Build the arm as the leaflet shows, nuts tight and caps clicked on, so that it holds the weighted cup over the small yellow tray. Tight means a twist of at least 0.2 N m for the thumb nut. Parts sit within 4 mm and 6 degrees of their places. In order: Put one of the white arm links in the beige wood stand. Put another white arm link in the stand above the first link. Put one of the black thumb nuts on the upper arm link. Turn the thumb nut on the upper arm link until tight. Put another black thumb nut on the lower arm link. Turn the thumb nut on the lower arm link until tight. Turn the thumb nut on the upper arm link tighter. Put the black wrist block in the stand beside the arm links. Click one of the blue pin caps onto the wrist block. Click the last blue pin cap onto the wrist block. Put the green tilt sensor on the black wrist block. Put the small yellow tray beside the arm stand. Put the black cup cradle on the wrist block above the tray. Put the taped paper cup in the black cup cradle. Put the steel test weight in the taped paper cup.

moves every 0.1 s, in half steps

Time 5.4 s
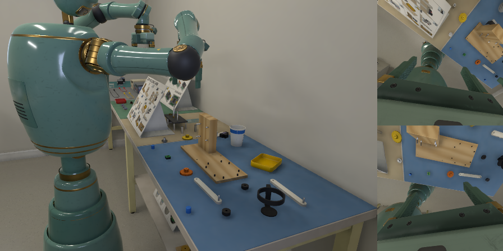C517 R501538505499600499571500430110e497512439 L451522568499600500573501432110e392467610

hold
R499500502
R496500507501500503500
R496500516503498504500
R495500527503498506500e512498515
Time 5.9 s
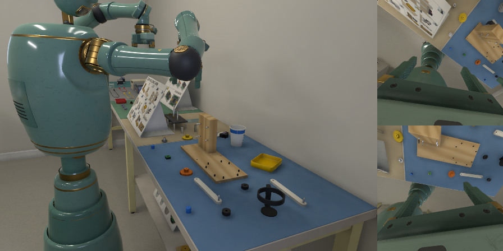C517 R500538506498600500572502430110e498513440 L451523568499600500573501432110e392467610

R492498536504498509500e516494529
R492496545505496507500e520494535
R491494552503494506500e521484541
R492490554503494506500e520474543 L498498499
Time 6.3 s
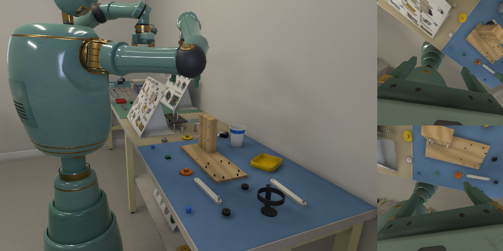C517 R499537516492600502573508433110e502510448 L451522568499600500573501432110e392467610

R493488555e520466544
R494486554500498500500e515460544 Le499502502
R499482549499500497500e509452543
R503482542497502496500e505448534
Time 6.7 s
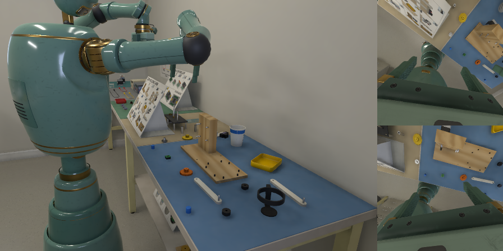C517 R498534528491600502574508434110e505502458 L451522568499600500573501432110e392467610

R506482535497502494500e501450532
R510480528498504490500e496450525
R512482520498506490500e493454514
R511484513499506493500e492462511
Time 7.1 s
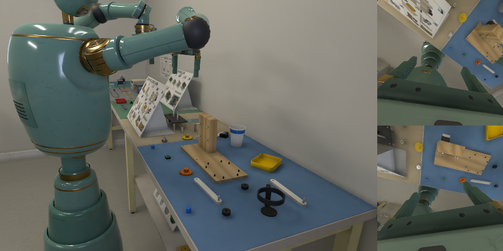C517 R500531534496600499573502431110e505491463 L451522568499600500573501432110e392467610

R510488507501504494500e493474505
R505494503500502496500
hold
hold
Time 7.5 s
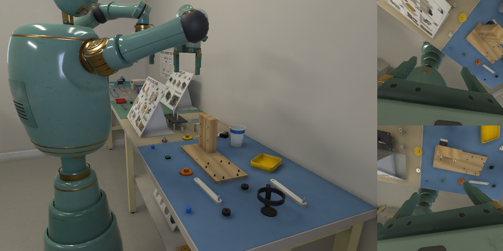C517 R502529535499600499571500430110e504487464 L451522568499600500573501432110e392467610

L500520504500502500496
L502540508500504500491
R499498502 L502542508
L502532505
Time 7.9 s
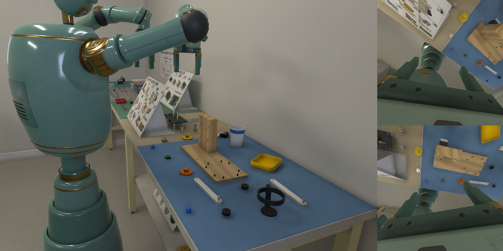C517 R502529535499600499571500430110e504487464 L452529569499600500572501431101e394471612

L501518503
L500506500
hold
hold
L499500502
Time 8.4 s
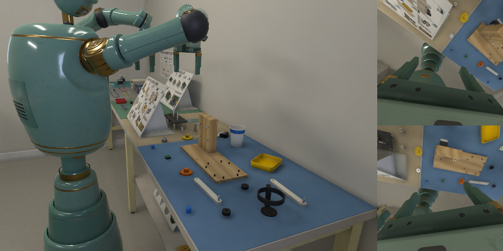C517 R502529535499600499571500430110e504487464 L452532570499600500572501431101e394472613

B500497498
B499492495
B498487491
B497482487
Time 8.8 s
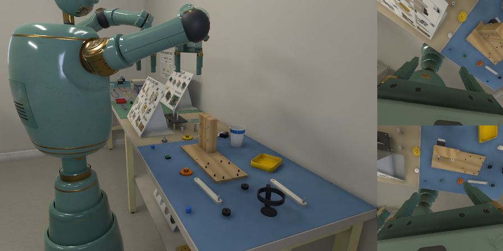C517 R504529531499600499570500429110e505487460 L454532567499600500571500429101e397472610

B496477484
B495472481
B494468478
B493464475
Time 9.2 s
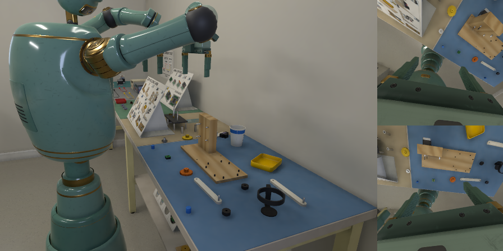C517 R511529514499600499566500425110e509487443 L464532552499600500567501425101e410472599

R500500496 B493461472
B493458470
B492456469
B491454469
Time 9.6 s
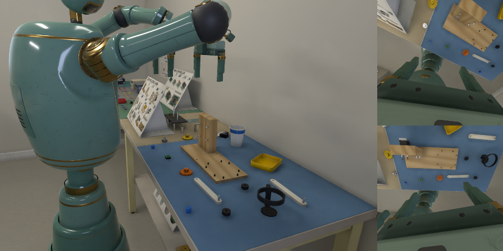C517 R521529487499600499559500419110e512487416 L478532529499600500560501420101e427472581

B491453468
B492453468
B492455468
B492456469
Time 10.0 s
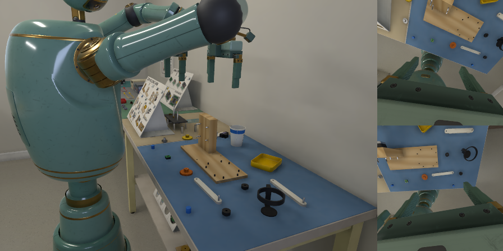C517 R529529456499600499551500414110e513487387 L490532502499600500552501414101e445472559

B492457470
B492459472
B493462474
B494467477
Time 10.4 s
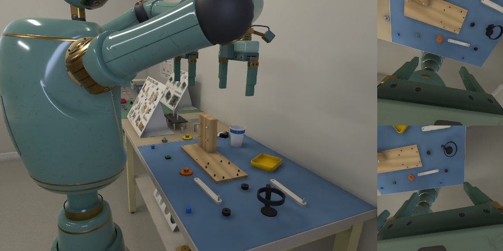C517 R534529428499600500543500410110e512487361 L499532477499600501544501410101e459472538

B495471480
B496475483
B497480486
B498485489
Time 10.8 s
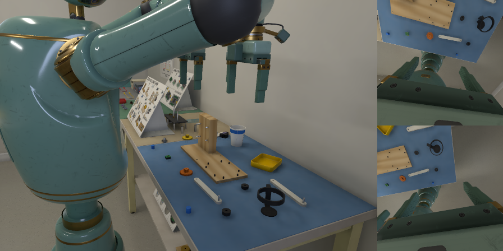C517 R535529411499600500538500408110e510487345 L503532462499600501539501408101e466472524

B498490493
hold
hold
hold
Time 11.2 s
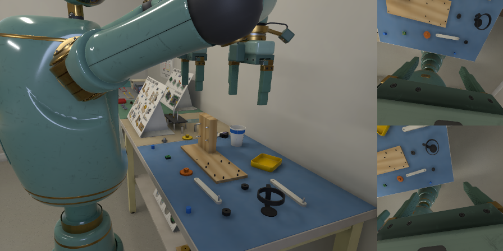C517 R535529407499600500537500407110e509487341 L504532458499600501538501407101e468472521

hold
hold
hold
hold
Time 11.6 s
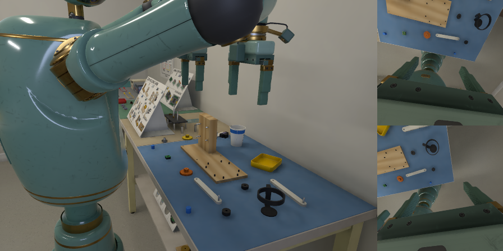C517 R535529407499600500537500407110e509487341 L504532458499600501538501407101e468472521

hold
hold
hold
L504526505500504500489
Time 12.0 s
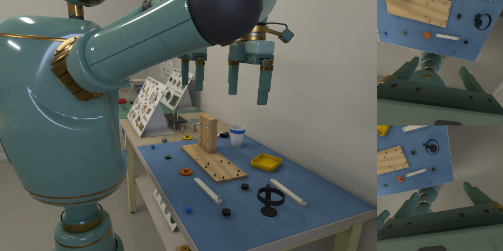C517 R535529407499600500537500407110e509487341 L504532459499600500538501407096e468472521

L510554510500512500467
L518580517500532500500
L523594521500554500484
L521602520500570500500
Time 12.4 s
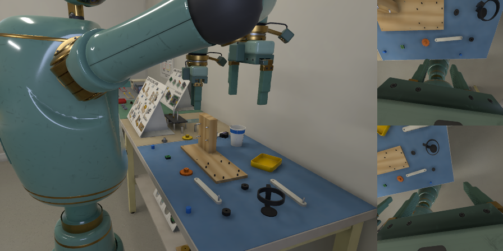C517 R535529407499600500537500407110e509487341 L508551462499600501508501400052e473485525

L516604517499580497490
L512608515499582497500
L510614512501582498500
L509618509500582500500e500620504
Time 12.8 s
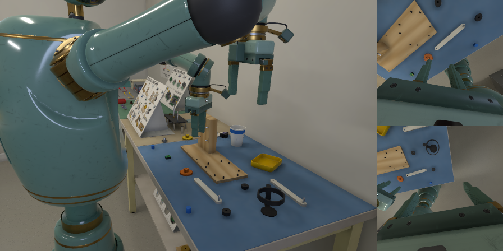C517 R535529407499600500537500407110e509487341 L511575465500600501448501414042e477509528

L507616508500580500500
L503606506499568497500
L501590503499556497500
L501566503501540498500
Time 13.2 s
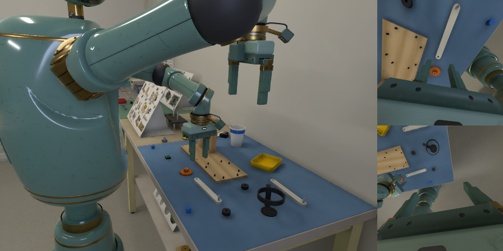C517 R535529407499600499537500407110e509487341 L512597466500600500414500448042e474530528

L499540502501524498500
L500518500501512498500
hold
hold
hold
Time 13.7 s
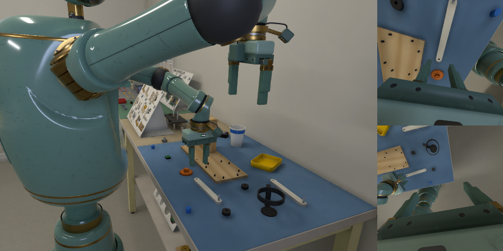C517 R535529407499600499537500407110e509487341 L512601466500600501411501455042e474535527

hold
L500500500
L500504500
L500524500498500499500
L500548500
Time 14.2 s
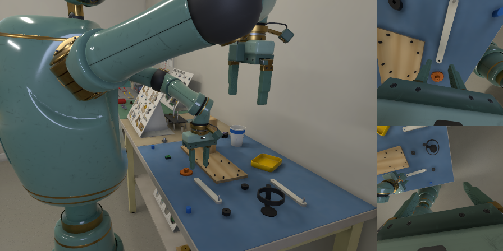C517 R535529407499600499537500407110e509487341 L512605466501600500411501455042e473536526

L499560502
L497560501
L497548501
L500534500
